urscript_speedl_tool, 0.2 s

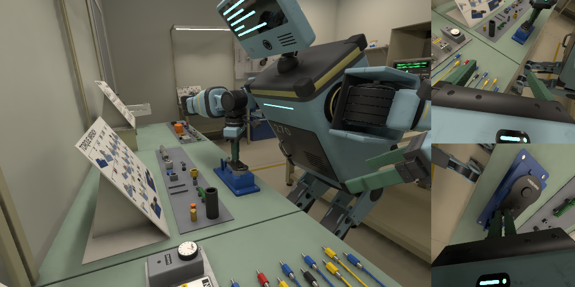R 58 284 762, -1 100 1, -38 1 -93, 7. L 253 173 352, -57 58 59, 72 0 69, 110. Base. Camera 368, -2 28 96, 100 6 0

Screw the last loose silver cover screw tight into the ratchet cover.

speedl(in_tool([0.000, 0.000, 0.000, 0.00, 0.00, 0.09]), a=5) # right
rq_move(255) # right
speedl(in_tool([0.000, 0.000, 0.000, 0.00, 0.00, 0.00]), a=5) # left
rq_move(0) # left
set_base([0.000, 0.000, 0.00])
